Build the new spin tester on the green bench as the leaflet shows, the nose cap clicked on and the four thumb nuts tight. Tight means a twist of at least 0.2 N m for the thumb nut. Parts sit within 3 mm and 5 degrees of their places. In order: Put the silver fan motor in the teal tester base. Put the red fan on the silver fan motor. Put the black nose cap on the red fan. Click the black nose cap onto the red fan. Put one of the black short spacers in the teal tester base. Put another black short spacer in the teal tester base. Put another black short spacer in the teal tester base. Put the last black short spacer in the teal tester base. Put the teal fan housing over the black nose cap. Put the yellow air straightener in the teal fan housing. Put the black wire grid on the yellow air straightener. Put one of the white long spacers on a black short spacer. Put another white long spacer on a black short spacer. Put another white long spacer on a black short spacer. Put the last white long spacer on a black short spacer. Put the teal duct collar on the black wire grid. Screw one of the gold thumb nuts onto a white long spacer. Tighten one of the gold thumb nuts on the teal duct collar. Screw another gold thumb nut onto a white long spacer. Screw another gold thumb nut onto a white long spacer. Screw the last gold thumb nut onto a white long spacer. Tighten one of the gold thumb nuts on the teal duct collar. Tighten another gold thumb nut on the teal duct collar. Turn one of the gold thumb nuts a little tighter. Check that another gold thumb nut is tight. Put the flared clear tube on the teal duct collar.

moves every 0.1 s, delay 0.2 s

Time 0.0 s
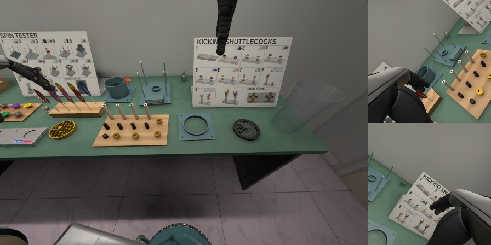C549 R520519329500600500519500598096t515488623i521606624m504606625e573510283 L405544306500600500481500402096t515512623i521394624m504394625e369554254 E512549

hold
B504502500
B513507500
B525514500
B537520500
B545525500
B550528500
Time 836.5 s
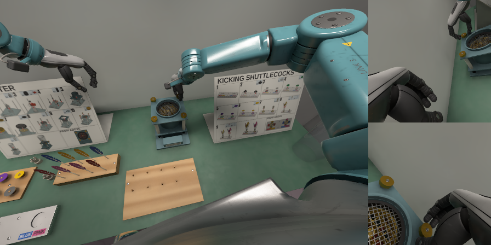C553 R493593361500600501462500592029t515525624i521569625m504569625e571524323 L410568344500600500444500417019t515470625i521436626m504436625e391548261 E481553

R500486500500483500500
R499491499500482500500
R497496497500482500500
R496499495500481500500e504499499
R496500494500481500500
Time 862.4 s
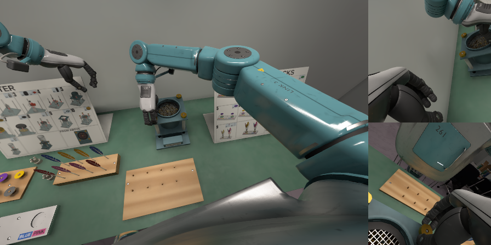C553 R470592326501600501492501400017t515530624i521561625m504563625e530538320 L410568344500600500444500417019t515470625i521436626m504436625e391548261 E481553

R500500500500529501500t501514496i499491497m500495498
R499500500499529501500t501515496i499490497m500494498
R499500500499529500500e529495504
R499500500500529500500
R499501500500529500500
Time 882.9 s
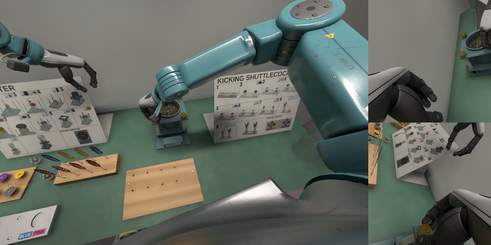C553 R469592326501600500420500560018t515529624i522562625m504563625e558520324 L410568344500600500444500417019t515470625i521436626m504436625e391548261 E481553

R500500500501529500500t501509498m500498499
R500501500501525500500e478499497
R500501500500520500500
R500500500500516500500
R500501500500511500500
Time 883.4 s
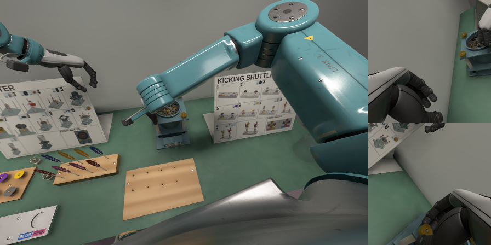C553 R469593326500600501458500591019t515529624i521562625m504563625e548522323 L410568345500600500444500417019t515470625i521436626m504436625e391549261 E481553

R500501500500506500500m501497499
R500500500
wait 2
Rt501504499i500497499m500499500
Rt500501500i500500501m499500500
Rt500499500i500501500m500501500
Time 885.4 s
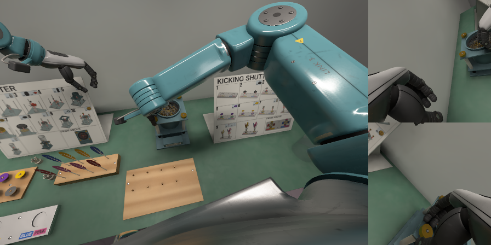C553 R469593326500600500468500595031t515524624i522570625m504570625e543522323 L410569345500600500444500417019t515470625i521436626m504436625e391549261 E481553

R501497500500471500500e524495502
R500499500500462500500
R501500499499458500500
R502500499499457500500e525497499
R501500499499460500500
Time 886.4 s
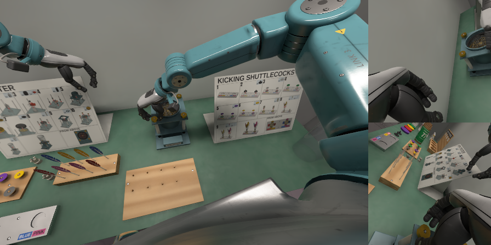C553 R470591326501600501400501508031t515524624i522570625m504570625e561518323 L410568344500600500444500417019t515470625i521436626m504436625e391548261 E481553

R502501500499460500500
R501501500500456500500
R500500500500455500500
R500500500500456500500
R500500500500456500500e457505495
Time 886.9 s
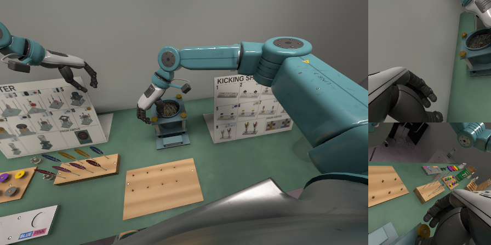C553 R470591326501600501419501441031t515524624i522570625m504570625e557535325 L410569345500600500444500417019t515470625i521436626m504436625e391548261 E481553

R500500501500456500500
R500500501501457499500
R500501501501464499500
R500502501501473499500
R501503501501481499500
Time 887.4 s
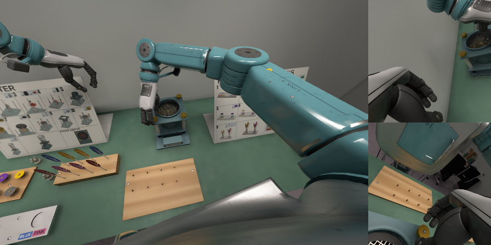C553 R470591326499600499484499401031t515524624i522570625m504570625e535539322 L410568344500600500444500417019t515470625i521436626m504436625e391548261 E481553

R501503501502485499500
R500503501501490500500
R499503500501493500500
R500502500
hold
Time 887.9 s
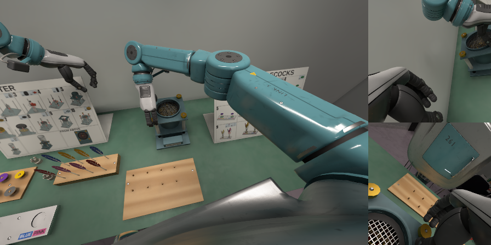C553 R470592327500600500513500401031t515524624i522570625m504570625e524539317 L410568345500600500444500417019t515470625i521436626m504436625e391548261 E481553

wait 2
Rt500504500i500496500m500496500
Rt500505500i500495500m500495500
Ri500495500m500495500
Rt500504500i500495500m500495500
Rt500499500i500495500m500495500
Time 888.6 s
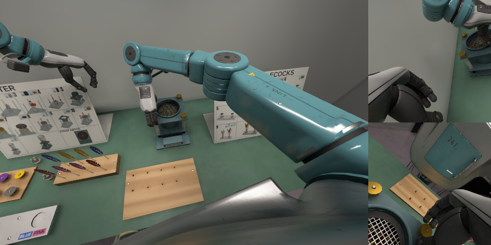C553 R470592327500600500515500401025t515527624i522567625m504567625e523540317 L410568344500600500444500417019t515470625i521436626m504436625e391548261 E481553

Ri500494500m500498500
Rt500505499i499497499m500499499
Rt501513497i499495498m500498499
Rt502518495i499492496m500496498
Rt501513496i500493497
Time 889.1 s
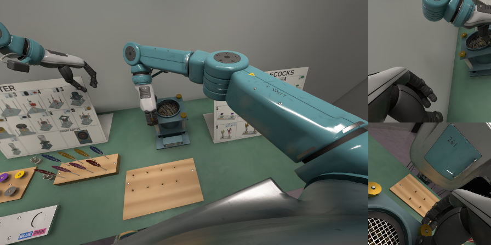C553 R470592326500600500515500401021t515527624i522562626m504563625e523540317 L410568345500600500444500417019t515470625i521436626m504436625e391548261 E481553

Rt501510498i500493498m500497499
Rt500509498
hold
Rt500510497i499494498
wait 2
R500500500500502500500
R500500499500506500500e505497503
R499500499500512500500
R499500499500516500500
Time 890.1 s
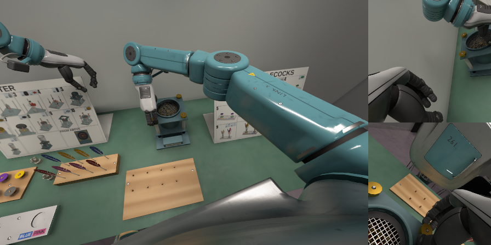C553 R470592327500600501515501401018t515529624i521563625m504563625e523540317 L410568344500600500444500417019t515470625i521436626m504436625e391548261 E481553

R499501499500521500500
R499500500500525500500
R499500500500528501500m500496498e532500511
R499500499500529501500t501512497i500493498
R499500499499529501500t501514496i499492498m501495498
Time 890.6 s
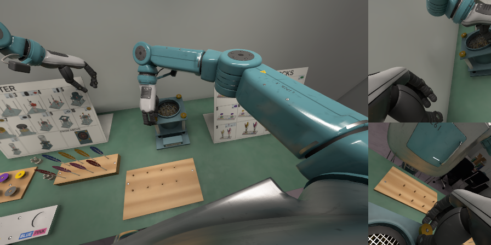C553 R470593327501600501482501402018t515529624i521562625m504563625e533540321 L410569345500600500444500417019t515470625i521436626m504436625e391549261 E481553

R499500500499528501500
R499500500500528500500t500511498i499495499m500497499e529495504
R499500500500529500500t500512497i500494498m500496499
R499500500500529501500t500510498i500495499m500497499
R499500500500528501500t501512497i500494498m500496499
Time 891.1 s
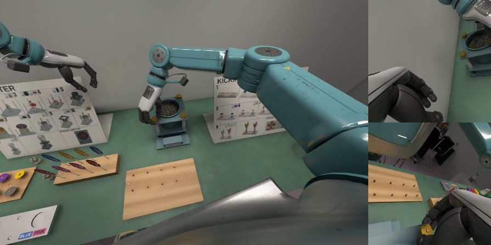C553 R470593326501600501435501424018t515529624i521562625m504562625e549539325 L410568345500600500444500417019t515470625i521436626m504436625e391548261 E481553

R499501500500528500500t502513496m500496498e519486500
R499501501500529500500t502515496i499493498m500495498
R499500501500529500500i499493498
R499500501500529500500
R499500501500529501500i499492497e503475497
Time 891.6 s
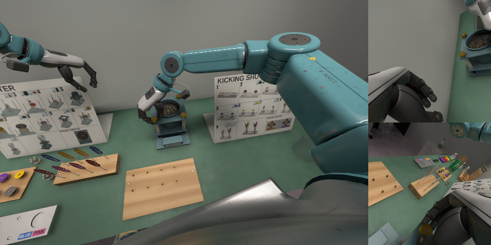C553 R470592326501600501406501467017t514530624i522561625m504563625e561533325 L410568344500600500444500417019t515470625i521436626m504436625e391548261 E481553

R499500501500529501500
R499500500500528500500
R499500501499529500500
R499500501500529500500
R500500501500529500500
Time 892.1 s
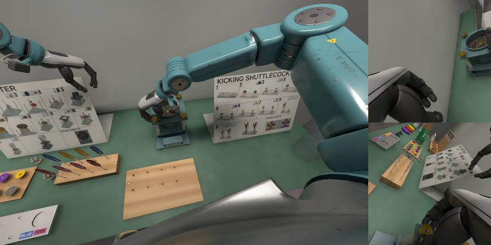C553 R469593326501600501402501518017t514530624i521561625m504563625e562522324 L410569345500600500444500417019t515470625i521436626m504436625e391549261 E481553

R500500501500529501500e489501501
R500500501500529501500t502513496i499493498
R500500501500529500500t502509497i499495498m500496498
R500500501500529500500
R500500501501526500500
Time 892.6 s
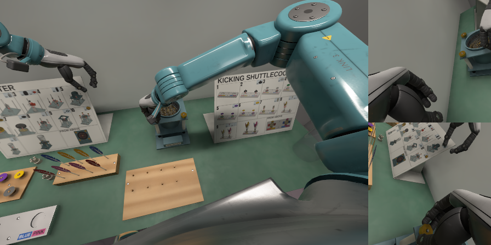C553 R469592326500600500424500565017t514530624i521561625m504563625e557521324 L410568344500600500444500417019t515470625i521436626m504436625e391548261 E481553

R499500501501522500500t500509498e480499498
R499500501500517500500i500495499
R500500500500512500500
R500500500500507500500
hold
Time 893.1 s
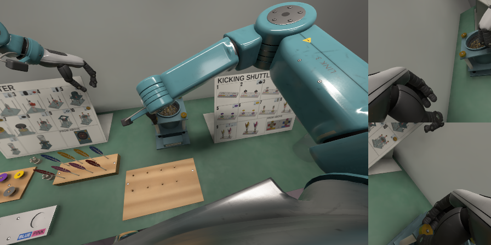C553 R469592326500600501458499591018t515529624i521561625m504563625e547522323 L410568344500600500444500417019t515470625i521436626m504436625e391548261 E481553

R500500500500501499500
hold
R500500500500500500500
Rt501506498i500497499m500498499
Rt500502500i500499500m500499500
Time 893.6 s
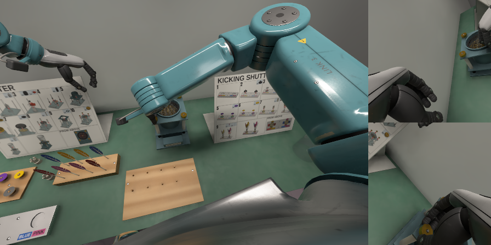C553 R469592326501600501465500594018t514530624i521561625m504563625e545522323 L410568344500600500444500417019t515470625i521436626m504436625e391548261 E481553

Rt500499500i500501500m500501500
Rt500499500i500502500m500501500
Rt500498500i500502500m500502500
Rt500498500i500503500m500503500
Rt501496500i500506500m500504500
Rt501497500m500504500
hold
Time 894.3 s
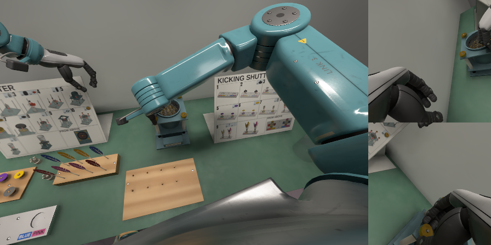C553 R469592326500600501464500593024t514526624i522565625m503566625e545522323 L410568344500600500444500417019t515470625i521436626m504436625e391548261 E481553

hold
Rm501501500
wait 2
R500499500500497500500
R500497500500493500500
R501496500500488500500
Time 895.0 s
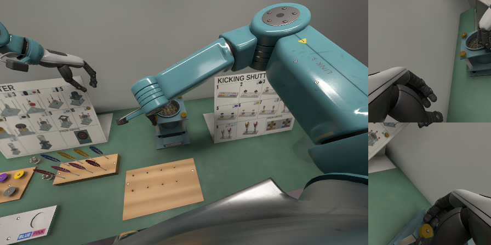C553 R469592326500600501464500593031t515524624i522569625m504570625e545522323 L410568344500600500444500417019t515470625i521436626m504436625e391548261 E481553

R501496500500482500500
R501498500500472500500e523496501
R500499500499463500500
R501500499499459500500
R501500500500458500500e522497499
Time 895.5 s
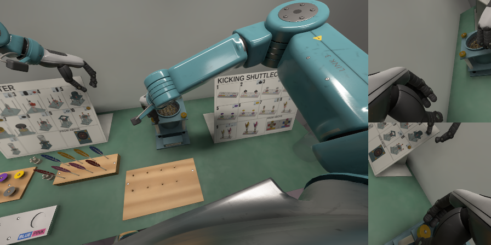C553 R469591326501600501434500575031t515524624i522569625m504570625e552521324 L410568344500600500444500417019t515470625i521436626m504436625e391548261 E481553

R501500500500461500500
R500499500499464500500e506493498
R500500500499466500500
R500499501500467501500e505526504
R501501501500467500500e503540505
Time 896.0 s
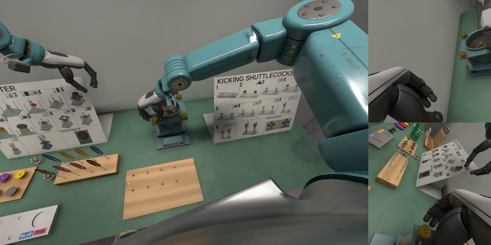C553 R469592326501600500401501514031t515524624i522569625m504570625e561521324 L410569345500600500444500417019t515470625i521436626m504436625e391549261 E481553

R502501501500464500500
R501499500500459500500
R501501499500457500500
R500501500500457500500
R500501501500457500500e461506497
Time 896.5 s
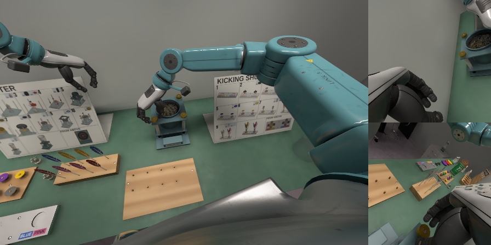C553 R470591326500600500413501450031t515524624i522569625m504570625e559535325 L410568345500600500444500417019t515470625i521436626m504436625e391548262 E481553

R500500501501457500500
R500500501501458499500
R500500500501459499500
R500501500501466499500
R500502500501475499500
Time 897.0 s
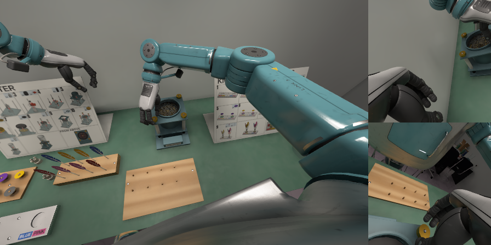C553 R470591326500600500473500404031t515524624i522569625m504570625e539539323 L410568344500600500444500417019t515470625i521436626m504436625e391548261 E481553

R500503501501482499500
R500503501501487499500
R500502501501491500500
R500502500501494500500
hold
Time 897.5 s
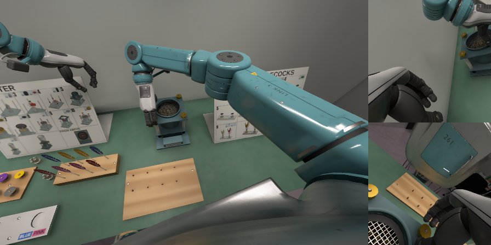C553 R470592326500600500511500401031t515524624i522569625m504570625e524540317 L410568344500600500444500417019t515470625i521436626m504436625e391548261 E481553

R500501500500499499500
hold
hold
hold
Rt500505500i499496500m500495500
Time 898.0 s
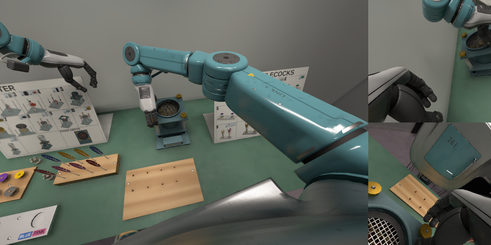C553 R470592326501600500515500401031t515524624i522569625m504570625e522540316 L410568344500600500444500417019t515470625i521436626m504436625e391548261 E481553

hold
Ri500496500m500495500
Rt500501500i500496500m500495500
Rt500499500i500496500m500495500
Ri500495500m499500500
Rt501503500i500499500m500499500
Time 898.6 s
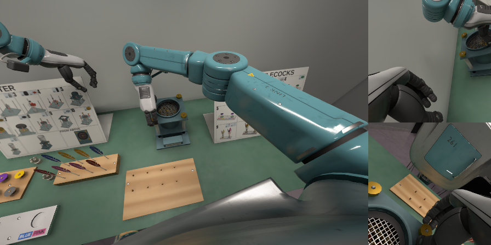C553 R470592326501600500515500401021t515527624i521563625m504563626e522540316 L410568344500600500444500417019t515470625i521436626m504436625e391548261 E481553

Rt501510498i500496498m500498499
Rt501512497i500494497m500496498
Rt501509497i500495498
Rt501509497i499494498
hold
R500499500500503500500e504496502
R500499500500507500500
R500500500500513501500
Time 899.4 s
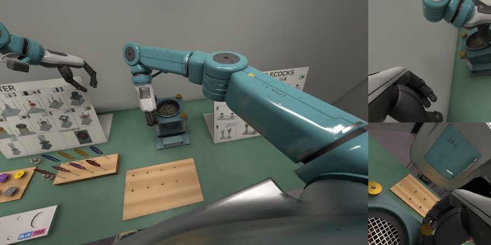C553 R470593326501600500515500401018t515529624i521562625m504563625e522540316 L410568344500600500444500417019t515470625i521436626m504436625e391548261 E481553

R499500500500517501500
R500500500500522500500
R500500499500526500500t500510498
R500500499500529500500m501496499e533499510
R500500500500529501500t500509498
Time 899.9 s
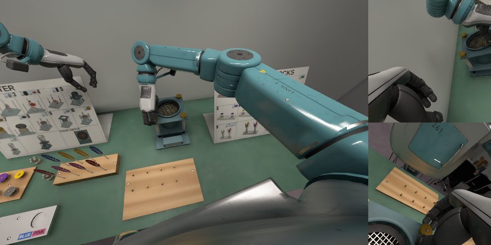C553 R470592326501600501485501401018t515529624i521562625m504563625e531540320 L410568344500600500444500417019t515470625i521436626m504436625e391548261 E481553

R499500500500528501500
R499500500499528501500t501511497i500494498
R499500500499529500500t501509498i500495499
R500500500500529500500e527493503
R500500500500528500500
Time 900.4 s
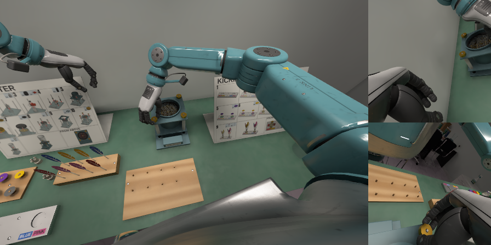C553 R470593326500600501442501419018t515529624i521562625m504563625e547540324 L410568344500600500444500417019t515470625i521436626m504436625e391548261 E481553

R500500500500528501500
R499500500500529501500t502510497i499494498
R499500500500529500500t502511497e515482499
R500500500500529500500t502513497i499493498m500495498
R500500500500529500500t501514496i500492498
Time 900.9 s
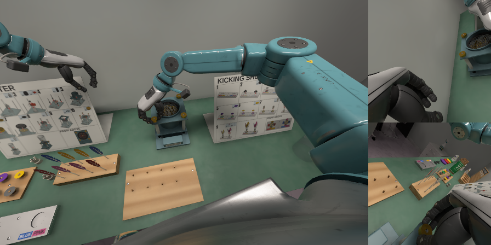C553 R470592326500600501407500464018t515529624i521562625m504563625e560535325 L410568344500600500444500417019t515470625i521436626m504436625e391548261 E481553

R500500500500529500500
R499500500499528500500m500494498
R499500500499528500500i499492497e496484498
R499500500500529500500
R500500500500529500500
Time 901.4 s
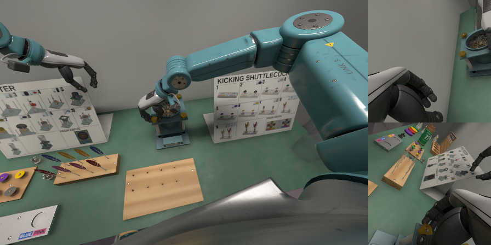C553 R470593326501600500401501515017t514530624i522561625m504563625e563525324 L410568345500600500444500417019t515470625i521436626m504436625e391548261 E481553

R500500500500529501500
R499500500500529501500e487502501
R499500500500529500500
R499500501500529500500
R499500500500529500500
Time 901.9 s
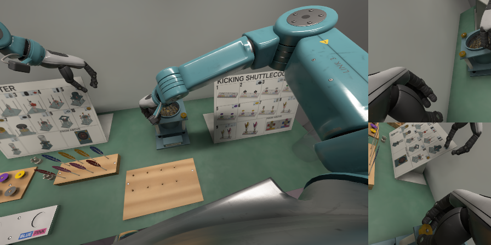C553 R469593326500600500422500562017t514530624i522561625m504563625e558523324 L410568345500600500444500417019t515470625i521436626m504436625e391548261 E481553

R500500500500525500500
R499500500500521500500e481498498
R499500500500516500500
R499500500500512500500t503513496m501494497
R500500500500506500500
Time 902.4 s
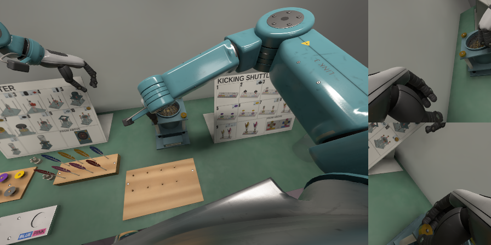C553 R469593326500600500457500590017t514530624i521561625m504563625e548524324 L410568344500600500444500417019t515470625i521436626m504436625e391548261 E481553

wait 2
Rt502508498i499496499m500497499
Rt500501500i500499500m500499500
Rt500499500i500501500m500501500
Rt500499500i500501500m500501500
Rt500498500i500502500m500502500
Rt500498500i500503500m500503500
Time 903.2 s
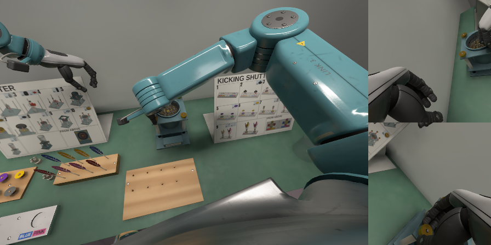C553 R469593326500600500464500593020t514528624i522563625m504564625e546524323 L410568344500600500444500417019t515470625i521436626m504436625e391548261 E481553

Rt500496500i500504500m500504500
Rt500497500m500504500
Rt501498500i500503500
hold
Ri500502500
hold
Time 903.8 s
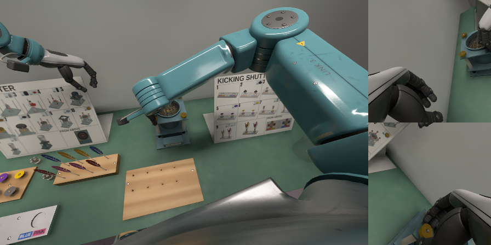C553 R469593326500600500464500593030t515524624i522568625m504570625e546524323 L410568344500600500444500417019t515470625i521436626m504436625e391548261 E481553

hold
R500499500500498500500
R500497500500494500500
R500496500500488500500
R500496500500482500500
R501498500500472500500e524496501
R501499500500463500500
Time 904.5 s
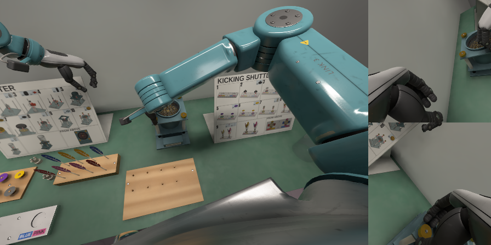C553 R469592326500600500456500590031t515524624i522569625m504570625e548523324 L410568344500600500444500417019t515470625i521436626m504436625e391548261 E481553

R501500499500458500500
R501501499499458500500
R501501500499461500500e513495499
R501500501500464500500e506493499
R500499501500466500500
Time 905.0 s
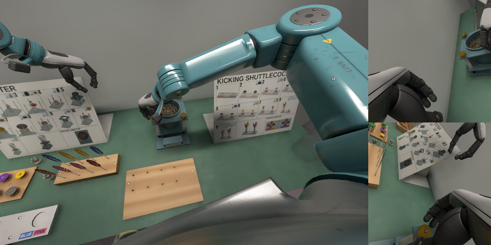C553 R469592326501600501411501545031t515524624i522569625m504570625e560523324 L410569345500600500444500417019t515470625i521436626m504436625e391549261 E481553

R500498501500467501500e504526503
R501500500499466500500
R502502500500462500500
R500501500500458500500
R500500500500457500500
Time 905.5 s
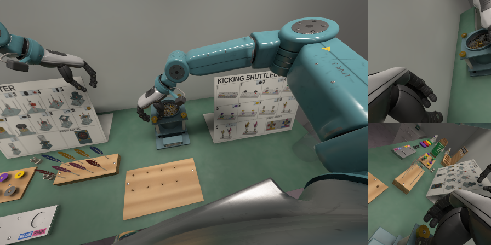C553 R470591326500600500401501484031t515524624i522569625m504570625e563529325 L410568345500600500444500417019t515470625i521436626m504436625e391548261 E481553

R501500500500457500500
R501500500500457500500
R500500500500458499500
R500501500501458499500e453497491
R500501501501459499500
